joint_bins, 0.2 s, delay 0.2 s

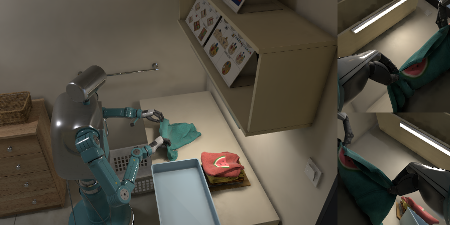R joints 32 38 -62 123 -44 -48 79, 510 -65 106, 74 28 -62, 58 21 79, 0, tips 13 38 126, 18 49 125, 5 49 126. L joints 1 33 -17 125 -11 -19 40, 511 174 103, 74 -28 -62, -58 21 -79, 1, tips 13 -40 123, 21 -55 125, 5 -57 124. Torso joints 261. Base. Camera 270 -1426 1378, 15 79 -60, 98 -21 -3

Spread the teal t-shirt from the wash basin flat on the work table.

118 128 126 130 118 126 130 0 128 128 128 128 128 128 128 128 128 114 124 131 130 123 134 126 0 128 128 128 128 128 128 128 128 128 128 128 128 128
